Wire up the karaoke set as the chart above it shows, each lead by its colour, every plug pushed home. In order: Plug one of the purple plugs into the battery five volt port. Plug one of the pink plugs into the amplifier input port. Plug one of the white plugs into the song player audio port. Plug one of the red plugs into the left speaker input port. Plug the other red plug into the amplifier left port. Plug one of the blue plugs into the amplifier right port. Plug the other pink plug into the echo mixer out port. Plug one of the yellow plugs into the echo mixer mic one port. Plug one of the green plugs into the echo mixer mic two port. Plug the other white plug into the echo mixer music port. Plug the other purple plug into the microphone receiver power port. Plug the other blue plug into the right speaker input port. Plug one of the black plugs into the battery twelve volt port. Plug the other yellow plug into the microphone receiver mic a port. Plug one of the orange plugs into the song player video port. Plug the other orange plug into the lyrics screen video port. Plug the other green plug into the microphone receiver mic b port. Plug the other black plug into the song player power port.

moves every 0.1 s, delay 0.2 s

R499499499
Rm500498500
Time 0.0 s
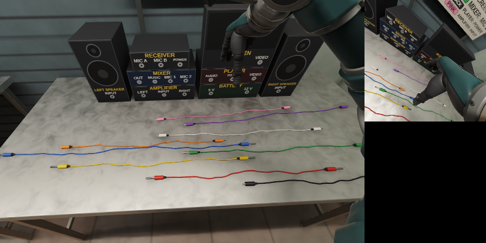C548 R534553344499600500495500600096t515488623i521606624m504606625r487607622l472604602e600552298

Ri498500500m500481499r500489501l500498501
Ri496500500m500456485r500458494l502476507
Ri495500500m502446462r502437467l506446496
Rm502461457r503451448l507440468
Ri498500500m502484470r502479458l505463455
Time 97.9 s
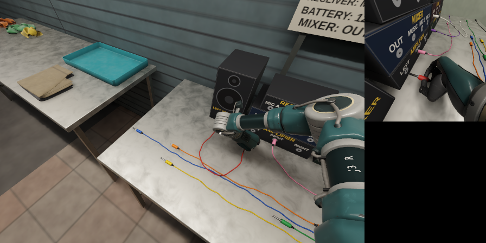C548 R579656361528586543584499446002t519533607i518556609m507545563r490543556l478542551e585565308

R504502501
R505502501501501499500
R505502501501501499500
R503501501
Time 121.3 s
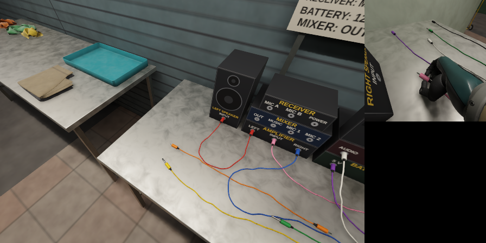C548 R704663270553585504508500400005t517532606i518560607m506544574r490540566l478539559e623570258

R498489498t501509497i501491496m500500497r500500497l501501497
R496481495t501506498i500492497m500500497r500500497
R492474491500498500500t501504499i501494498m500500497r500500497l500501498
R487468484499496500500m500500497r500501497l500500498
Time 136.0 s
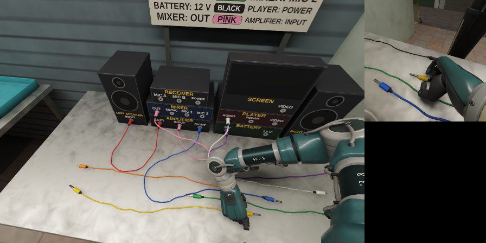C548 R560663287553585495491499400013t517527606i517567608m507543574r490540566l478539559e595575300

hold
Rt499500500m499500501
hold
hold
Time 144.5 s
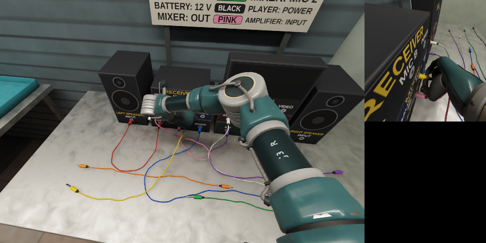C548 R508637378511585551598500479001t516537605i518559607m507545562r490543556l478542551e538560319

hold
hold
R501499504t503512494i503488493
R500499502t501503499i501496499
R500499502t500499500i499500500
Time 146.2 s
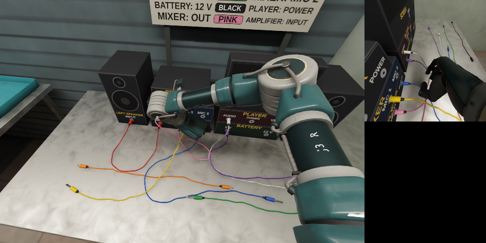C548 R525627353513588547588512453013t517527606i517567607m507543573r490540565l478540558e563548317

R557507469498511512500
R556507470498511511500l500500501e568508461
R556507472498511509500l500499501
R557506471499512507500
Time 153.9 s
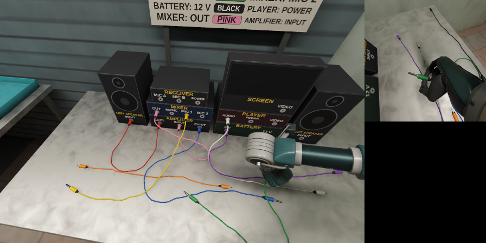C548 R578637322518581556570529435002t518534606i518557608m507545562r490543556l478542550e616562279

R443495528497486494500e454500551
R442495528496486493500e446493550
R442496527495486492500e437482548
R443495526496486491500e434479541
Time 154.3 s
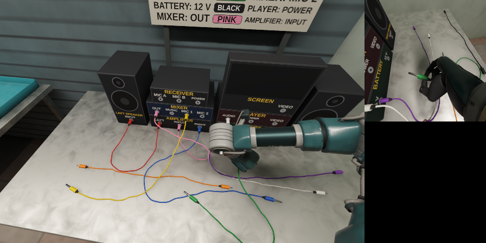C548 R554636335514583554584519450002t518534606i518557608m507545562r490543556l478542550e596562301

R445495525496486492500i501493496m500500501l500500501e435482532
R450496528496486493500i501494497
R458497533497486493500
R473501534498487495500i501493496l501500500
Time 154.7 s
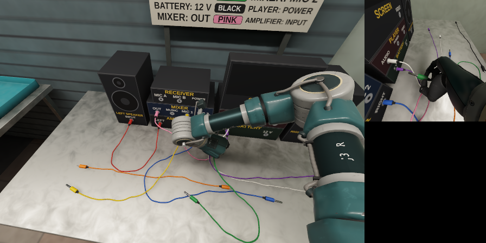C548 R531634347513585552595505468002t518534606i518557608m507545563r490543556l478542551e569554316

R488506531499489498500t501508496i502492495
R497506524499492500500t501510495i502490494
R500504516500495500500t501511494i502489494
R500502508501497500500t502510495i502490495
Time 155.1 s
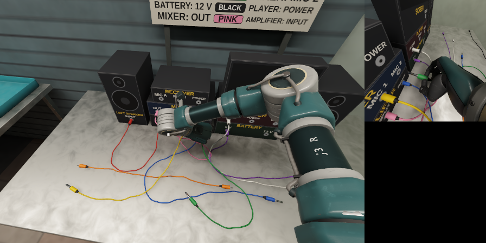C548 R524635360509586551599500483002t518534606i519557607m507545563r490543556l478542551e560555318

Rt501506497i501494497m500500499
Rt501506498
hold
hold
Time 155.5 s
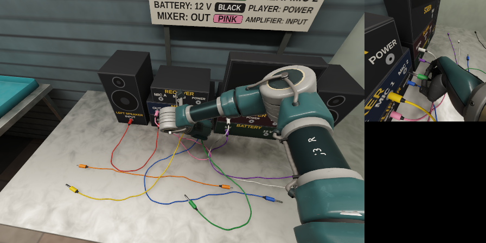C548 R524636363508585552599500486002t518534606i518557607m507545562r490543556l478542551e560555318

R500501501500501500500
R501503504500502500500
R502504505500502500500
R502504504501502500500
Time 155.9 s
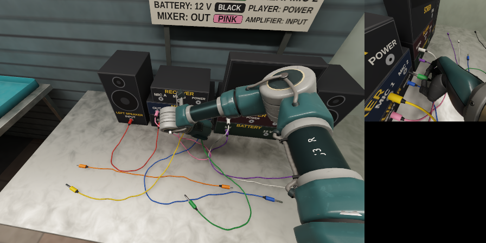C548 R524637364508585552599500484002t518534606i518557607m507545562r490543556l478542551e559556318

R501502504
R501500504
R501499503
R500500502
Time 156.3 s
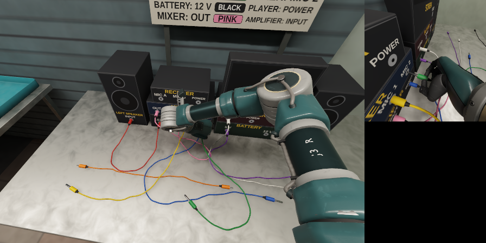C548 R525638366509585552598500483002t518534606i518557607m507545562r490543556l478542551e559557318

R499500501
hold
hold
R500499499t501507497m500500501
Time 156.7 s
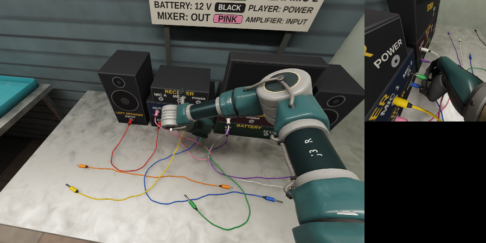C548 R525638367509585552598500483002t518534606i518557607m507545562r490543556l478542551e559557318

R499497499t501508496i501493496
R499494500
R499494500
R500496501
R499498502
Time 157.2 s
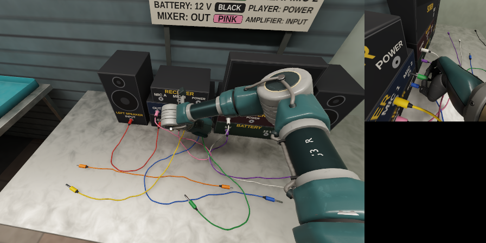C548 R525637367509585552599500483002t518534606i518557607m507545563r490543556l478542551e559556318

R499498502
R499499503
R499499504
R499499504
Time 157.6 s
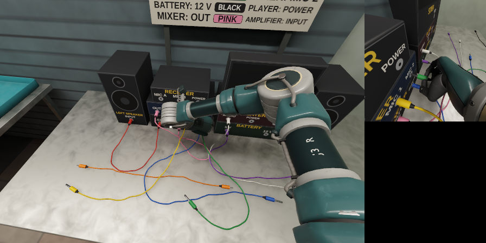C548 R525636368509585552598500483002t518534606i518557607m507545563r490543556l478542551e559556318

R500499505t502509496i502492496
R500499506t502510495i502490495
R500499506t502512494i502489494
R500499505t502514493i502487492
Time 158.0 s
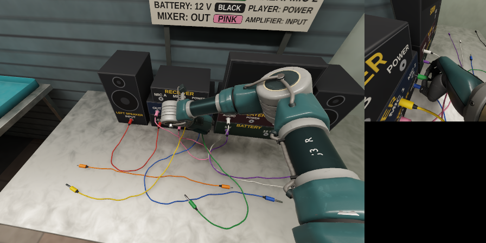C548 R526636371509585552598500483002t518534606i519557607m507545563r490543556l478542551e558556318

R501500506t503515492i503486491
R501500508t503517491i503484490
R501499509i502483489
R501499509
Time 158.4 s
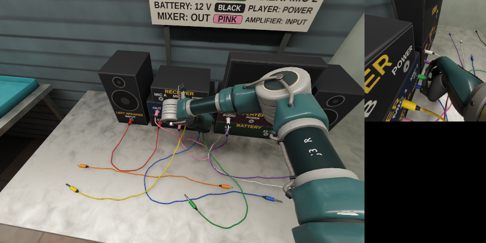C548 R526636372509585552598500483002t517535605i519558608m507545563r490543556l478542551e557556319

R501500508t505517491i503484489
R501500507
R501499507
R501499507
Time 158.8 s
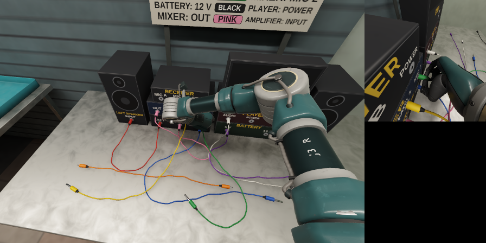C548 R526636375509585552598500483002t516535605i519558608m507545563r490543556l478542551e557557319

hold
R501499507
Rt504517491
hold
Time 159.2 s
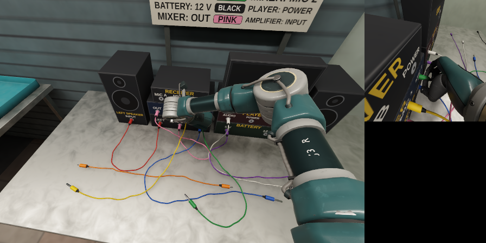C548 R526636376509585552599500483002t516535605i519558607m507545563r490543556l478542551e557557319

Rt503512494i503488493
R500499504t501503498i500496498
R500499501t501499500i497500499
R500500499t501498501i494500499
R500500496t501497501i499501500
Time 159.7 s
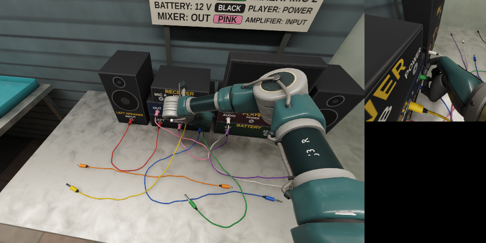C548 R526636376509585552598500483002t515535605i520559608m507545563r490543556l478542551e557557319

R499495492t500497501i499502500
R498490488t500493501i499507500m500499502r500499502l500499501
R497484482500502500500t500493501m500499506r500499504l500498504
R497480475500505500500t501497500l501497504
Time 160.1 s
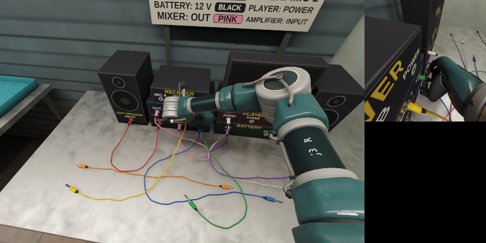C548 R526634373509585552599500483008t516530606i518562608m507545563r490542556l478542551e558555318

R501479466500510499500m500500506r500499506l501499505
R510482461500516499500m500500506r500500504e507485498
R528490462500519500500r500501503l500500503e515484496
R543498466499520500500r500500502e529490492
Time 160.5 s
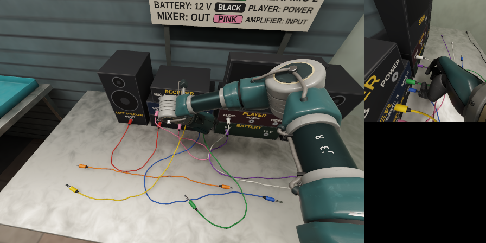C548 R528626360517585550595500469013t517527606i517566608m507544572r490541563l479539557e562550317

R551505470499519500500l500500502e537500489
R552508472500519500500
R552508473500518500500r500499501
R552507474499518499500
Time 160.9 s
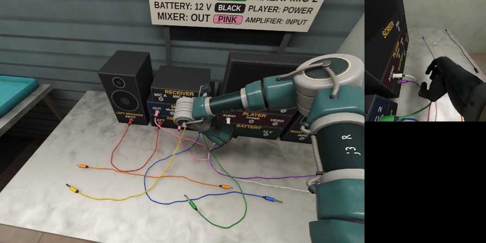C548 R549628346530585544583500444013t517527606i517566608m507544574r490541565l478539559e576548313

R554508474499518499500r500499501
R555509474500518500500
R555509474500518500500
R553509475500518499500
